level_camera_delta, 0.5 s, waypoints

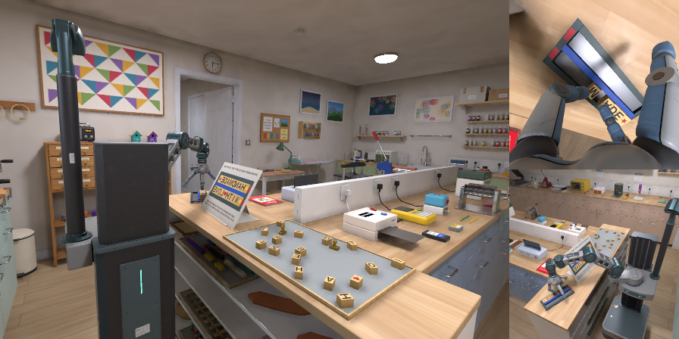R -338 336 1644, 0 100 1, -26 -1 96, 32, tips 0 -24 158, 118 0 143, 0 27 159, -118 0 143. Base. Camera 417, 0 13 99, 100 -3 0

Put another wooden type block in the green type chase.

R467451447499567500495t500501499i506500495m500496498r494500495 B500500500
